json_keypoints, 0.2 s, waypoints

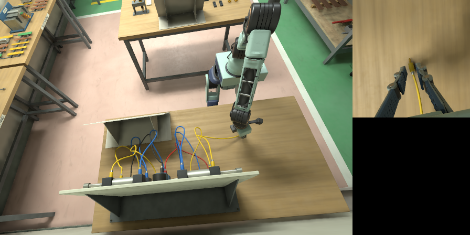R 418 -55 44, -5 25 -97, 98 20 0, 26. Base. Camera 739 -357 967, -46 -6 -89, 9 99 -11
{"arm": {"points": [424.5, -85.7, 160.3, 395.6, -59.8, 44.5, 440.5, -50.6, 44.4]}, "base": [0.0, 0.0, 0.000]}

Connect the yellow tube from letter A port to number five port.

{"arm": {"points": [424.3, -85.6, 148.4, 395.6, -59.8, 32.4, 440.5, -50.6, 32.4]}}
